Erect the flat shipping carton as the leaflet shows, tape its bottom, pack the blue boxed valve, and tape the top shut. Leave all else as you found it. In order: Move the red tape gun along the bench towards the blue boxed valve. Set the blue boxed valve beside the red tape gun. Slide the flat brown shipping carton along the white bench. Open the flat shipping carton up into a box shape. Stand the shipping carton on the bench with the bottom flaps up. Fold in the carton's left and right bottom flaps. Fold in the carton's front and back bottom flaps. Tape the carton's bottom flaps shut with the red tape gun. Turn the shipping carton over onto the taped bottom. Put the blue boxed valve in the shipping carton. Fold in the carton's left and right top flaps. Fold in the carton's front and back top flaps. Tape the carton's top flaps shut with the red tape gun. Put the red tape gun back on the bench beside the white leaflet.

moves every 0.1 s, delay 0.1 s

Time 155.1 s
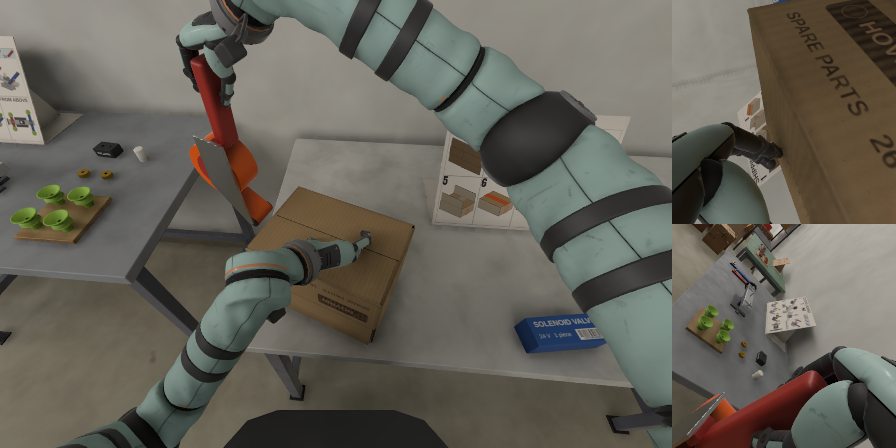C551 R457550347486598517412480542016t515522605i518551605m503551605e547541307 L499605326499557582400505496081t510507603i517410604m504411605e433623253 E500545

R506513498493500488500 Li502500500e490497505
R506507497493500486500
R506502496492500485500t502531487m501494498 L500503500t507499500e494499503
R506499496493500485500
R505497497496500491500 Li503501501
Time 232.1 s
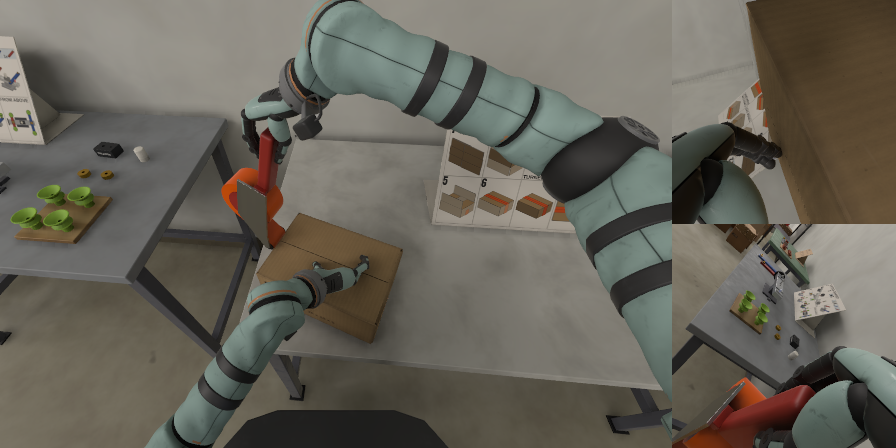C551 R474567340488599508410486541017t513524604i518552605m503553604e567547308 L500628327498556583400506494081t509508602i518409603m503410605e435627239 E500545

R514497493501500504500
R515498493501500504500
R515499493501500504500
R516500493501500503500
R517500493502500503500
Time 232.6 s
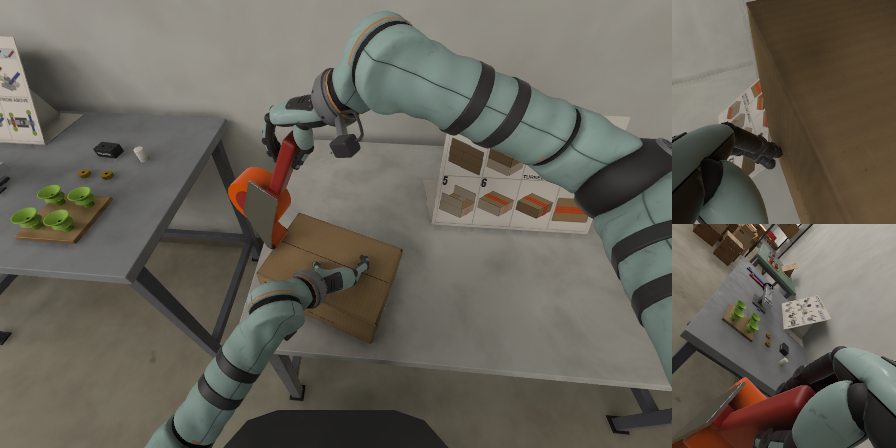C551 R481567336479597512412476540017t513524604i518552605m503553604e578552306 L500628328499556583400506494081t509508602i518409603m503410605e435627239 E500545

R516500492501500503500 Li508498498
R511501495500500502500 Li508498498
R504500498 Li508498498
Li508498498
hold
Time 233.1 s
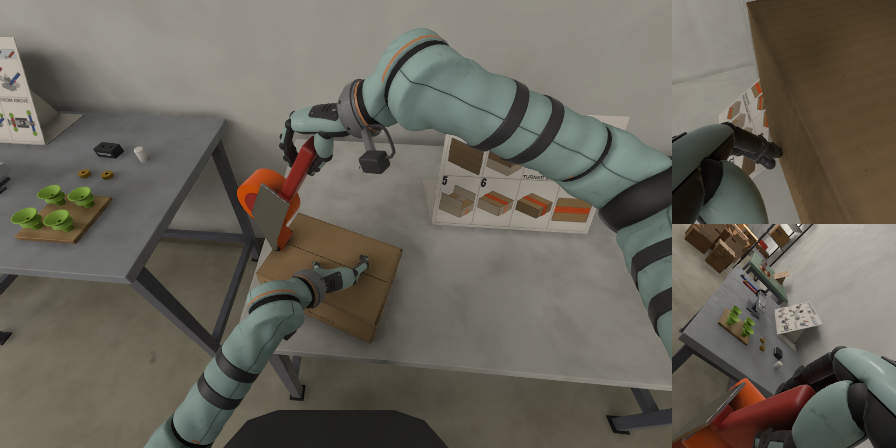C551 R486567334475596514413471540017t513524604i518552605m503552604e585555303 L500628328499556583400506495081t510508602i518409604m503410605e435627239 E500545

R501500499
R509501496501500501500
R518502492501500502500 L501503499e494499505
R521501490501499502500 L502499499e493499508
R519501491501500502500 L503495498e495499508
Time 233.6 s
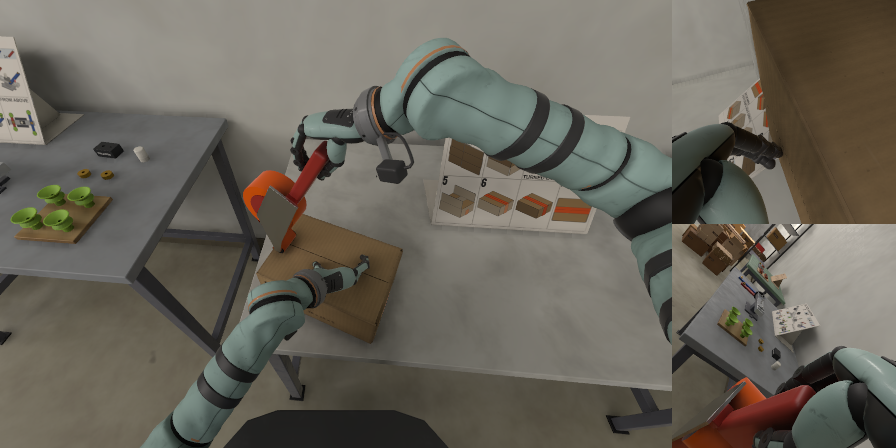C551 R491568331472595515414469539017t514524604i518552605m503552604e590557301 L500627328498556583400506494081t511508602i519410604m503410605e434627240 E500545

R516501492 L502492495499502501500t504498501i506497498e491498510
R513500493500500500500 L499489493500505501500i504496498e484496512
R510499493 L495490490500509500500t498503501i498497499e471492515
R509500494 L491493487500512500500t496503500i494499500e461488516
R509500495500500500500 L487497485500515500500t498503500i494501500e457485514
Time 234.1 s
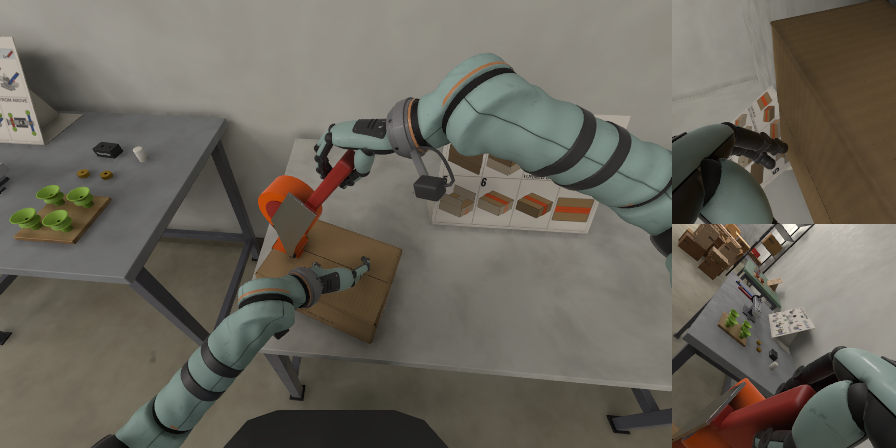C551 R499569328470594516414466539017t514524604i518552605m503552604e599559295 L500623324506557582400505504081t515508604i523409604m503410605e426625245 E500545

R509500494 L486500485500517500500
R512500493500500500500 L487503486499516500500
R515500492500499500500e512504490 L489506487499514500500i499500500
R520500491500499500500 L492508490500511500500
R523501488500500501500 L494508493500509500500
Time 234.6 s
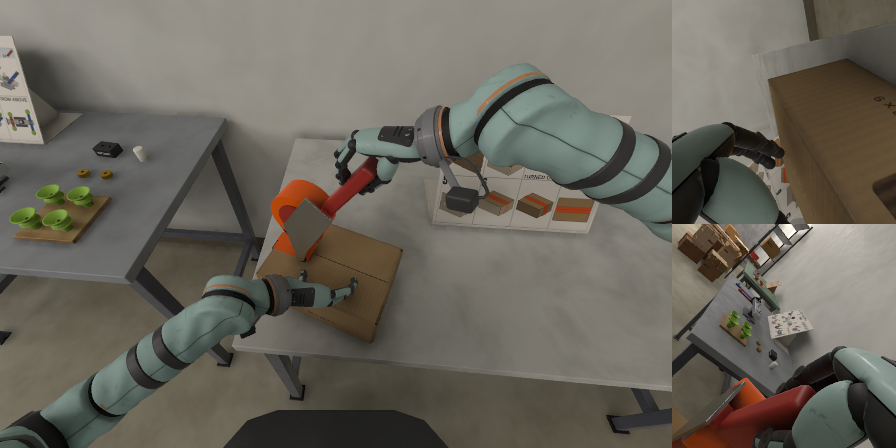C551 R506569324468593517415464538017t514524604i518552605m503552604e606560290 L494625316528557577405504531081t513510603i518411604m503410605e404615250 E500545

R527501486501500501500 L496507495499506500500
R531501486501500501500 L498506496500503500500
R533502485500500501500 L499505497500502500500t502501500
R534502484500500501500
R535502484500500501500 Lt505500500
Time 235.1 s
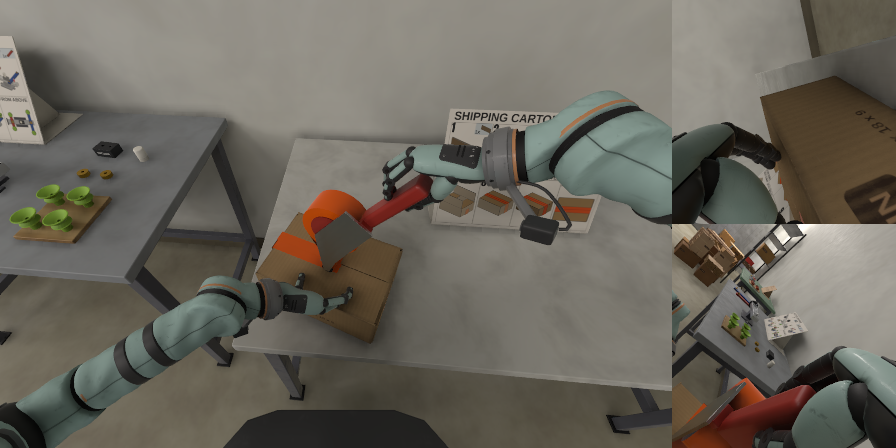C551 R523570317465592519416460538017t514524604i518552605m503552604e620559274 L493628315535557575408505539081t508511603i514411604m503410605e397611252 E500545

R535502484500500501500 Lt507500500
R535502484500500501500e519491453
R535502484500500501500 Lt508500501i504500500
R535502484500499501500 Lt509499501i505500500
R533502484501499501500 Lt510499501
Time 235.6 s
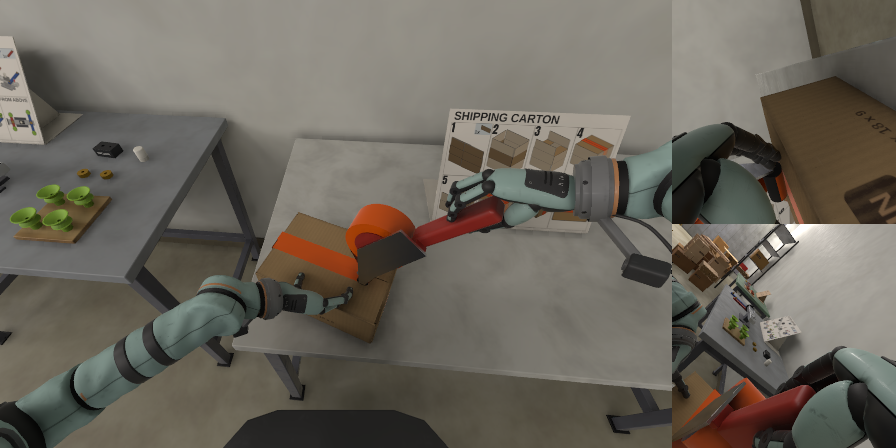C551 R542571308461590520418456537017t514524604i518552605m503552604e632554248 L493628315535557575408505539081t508511602i514411604m503410605e397611253 E500545

R525503488502500505500 Lt511499501i506499500
R515503493504500509500 Lt511499501i506500500
R509503496505500512500 Lt512499501i506501501
R508503496506500513500 Lt512498501i507503501
R509503495506500512500 Lt513498501i507504502
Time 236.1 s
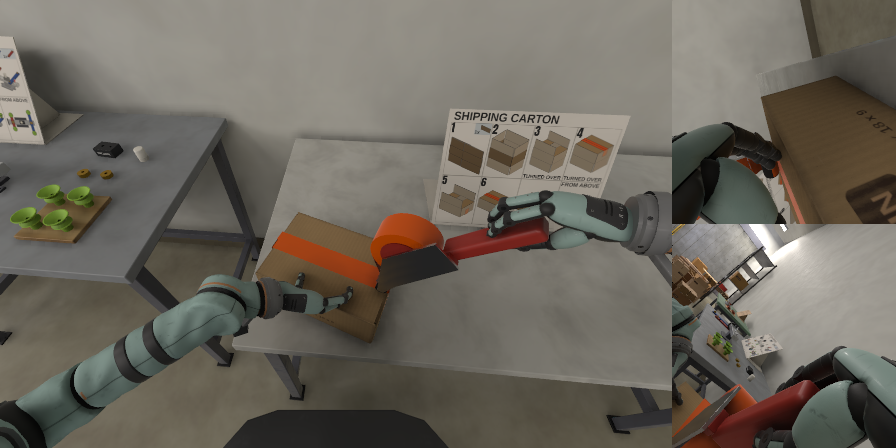C551 R553573304447580526427441533016t513524604i518552605m503552605e632571230 L493628315535557575408505539081t510511603i515411604m503410605e397611253 E500545

R509503495506500513500 Li507505502
R509503495506500513500 Lt513498501i507507502
R508503495506500513500t504529488i499479491 Lt513498501i507507502
R505501496504500509500 Lt514497501i507508502
R501499498 Li507509502
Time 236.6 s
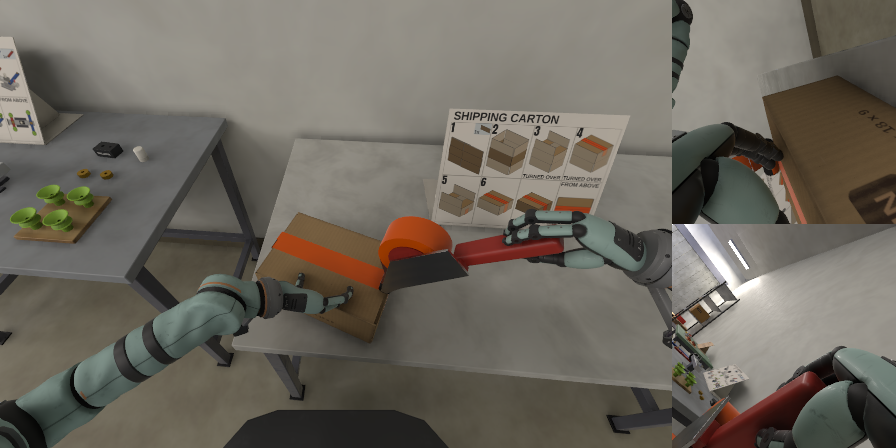C551 R557575302430562535443422525016t513525604i517554605m503554606e621593220 L493627315535557575408505539081t511512603i516413604m503410605e397611253 E500545

Ri499477490 Li507509502
Lt514496501i507510502
Li507511503
Lt514495501i506513503
Li506514503
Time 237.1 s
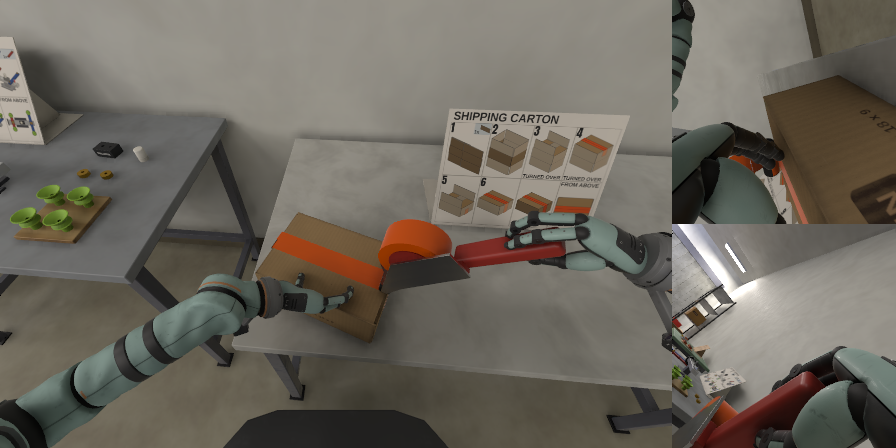C551 R558576302429562535443421525016t513524604i522552605m504554606e620595219 L493627315535556575408505539081t512512603i517413605m503410605e397611253 E500545

R496497500 Lt514494502
R496497500500500502500
Lt514493502
hold
hold
R509499495502500502500t506529488m500486493 Lt514493502
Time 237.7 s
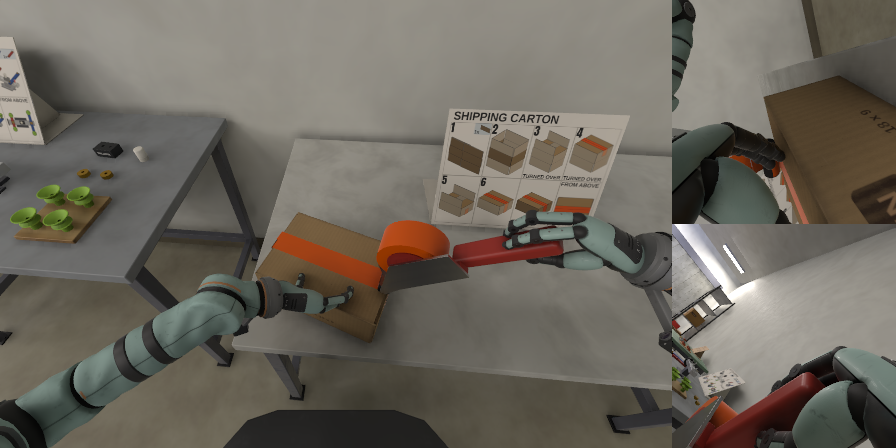C551 R557575302429561534444421525016t512524604i522552605m504554606e620595219 L493627315535556575408505539081t512512603i517414605m503410605e397611253 E500545

R518501491502500503500
R521503489502500504500
R520504490502500504500 Lt514493502
R513511493502500505500
R506519496502499505500t507529487i494478489 Lt514492502
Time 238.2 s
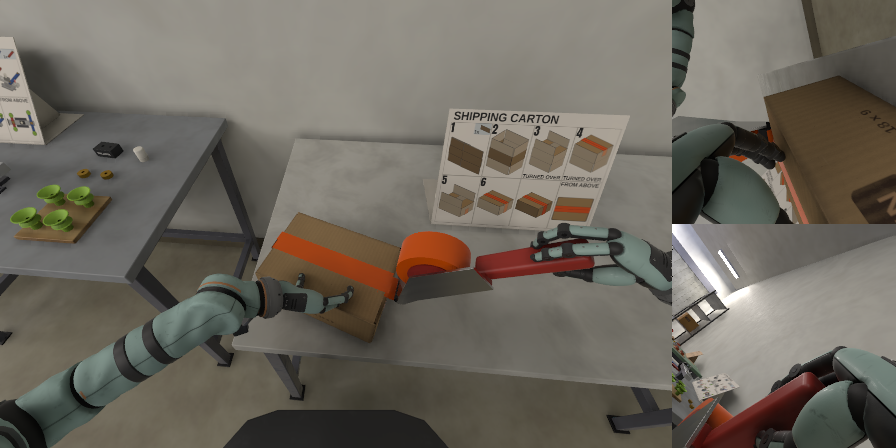C551 R566577298427557536448418523016t513524604i522552605m503554606e617598212 L493627315535556575408505539081t513511603i517414605m503410605e397611254 E500545

R504521497502499505500 L497506500i507512502
R504520498502500506500
R500513501504500509500
R494504504506500513500e473525507
R492500506506500515500e469527510
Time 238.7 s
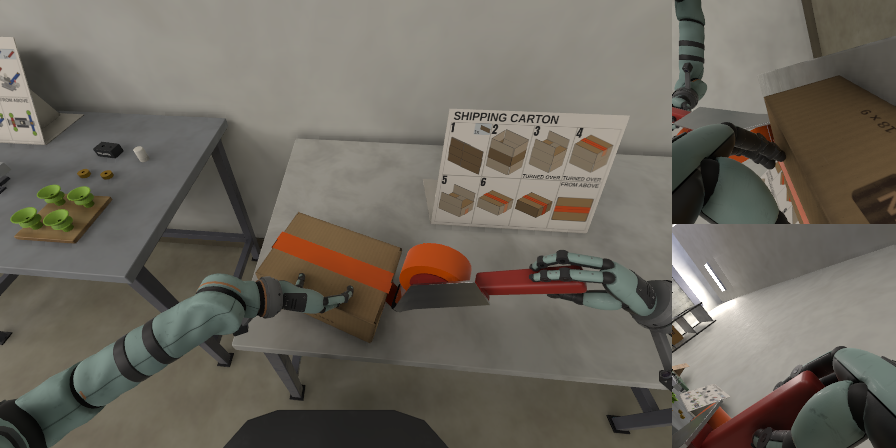C551 R569588297421547538457412519016t515523604i520552605m503552605e608606209 L493627315535556575408505539081t513511603i518415605m503410605e397611254 E500545

R491500506506500515500e469524511
R493499504505500510500t504534486i497482491m501491495e478515508 Li506512502
Rt505537486i497485493m501493496e490507504 Lt513492502
hold
Ri501487495m501494497
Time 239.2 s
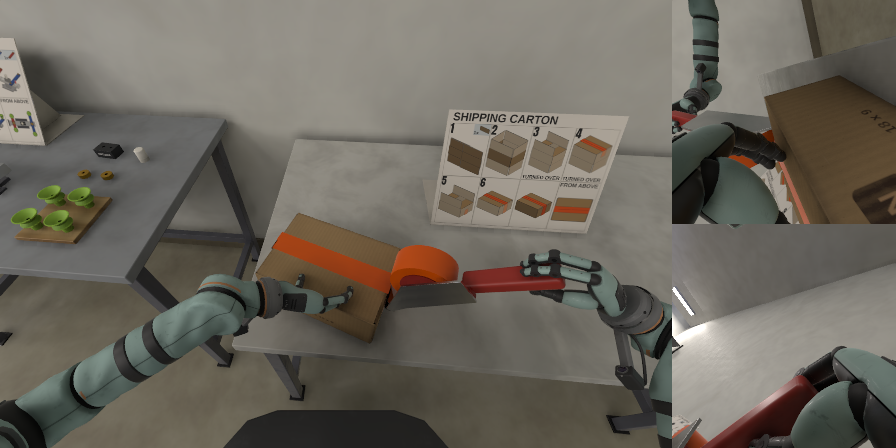C551 R566589299414531541472405512020t514516605i516548603m503549604e597616213 L493627315535556575408505539081t513511603i518415605m503410605e397611254 E500545

R497498501 Lt513491502
R497505501501500504500
R498512500502500505500
R497514500503499505500e484509502 Li505512502
R497514501502499505500e482510504
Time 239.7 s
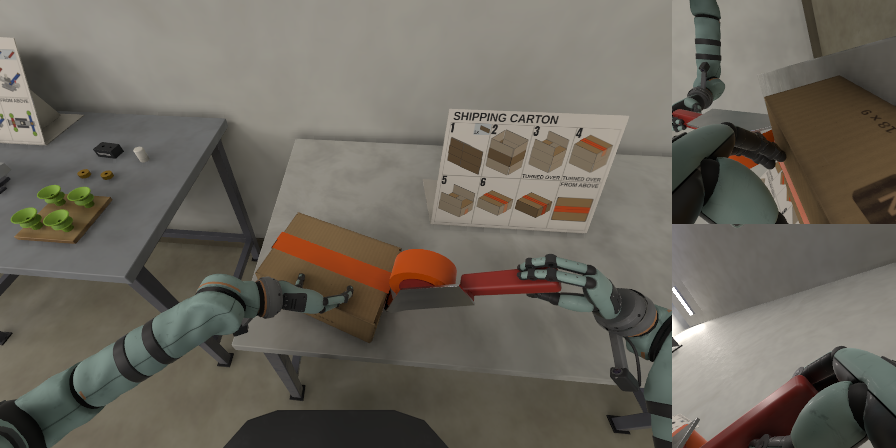C551 R566592299414530542473405512020t514516605i518548604m504549604e595616212 L493627315535556575408505539081t513511603i518415605m503410605e396611254 E500545

R497508501e486508503
R497500501
R499491500498499498500
R500485499495498492500
R502481497494498489500
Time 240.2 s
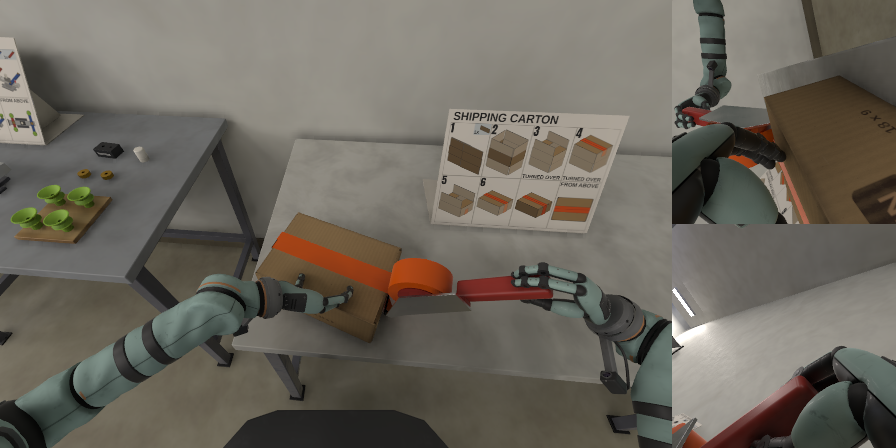C551 R567595299414533540470405513020t514517605i518548604m504550604e594617213 L493627315535556575408505539081t513511603i518415605m503410605e397611253 E500545

R503477497494498488500t504537485i499485493
R502474498494499488500
R502472499493500487500
R502470500493500487500
R501469503494500486500
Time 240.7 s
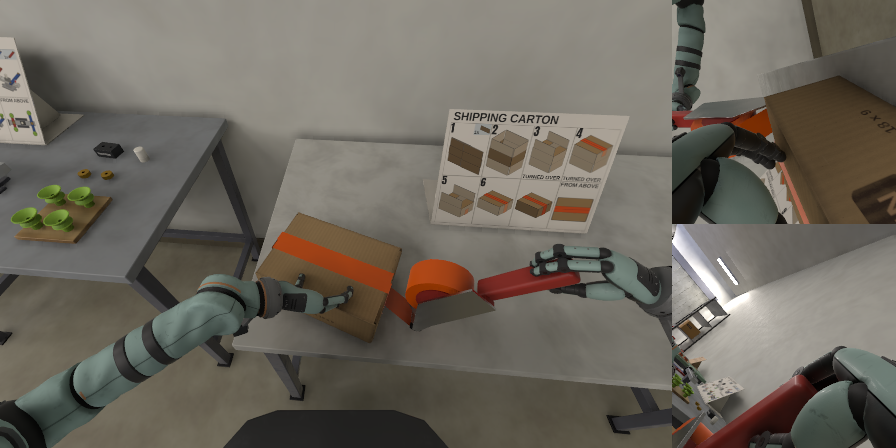C551 R569584298426559532446419524019t515519605i518549604m504550604e611605214 L493627315535556575408505539081t513511603i518415605m503410605e397611254 E500545

R500471508494500486500
R500473513494500486500
R500477518494500486500
R500480523494500486500
R500482526494500486500
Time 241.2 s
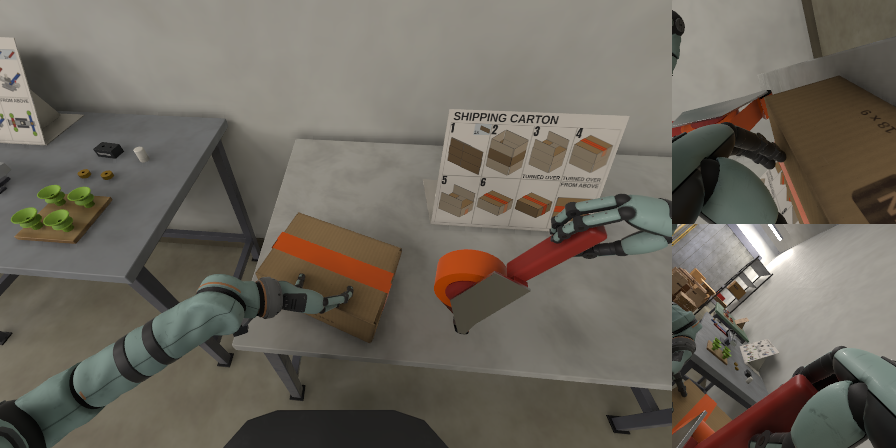C551 R570571303447582522425443533019t515519605i518550604m504551604e628581226 L493627315535556575408505539081t513511603i518415605m503410605e397611254 E500545

R500484526494501487500
R500489516497501492500 Lt513492501
hold
Lt513493501
Lt513494501
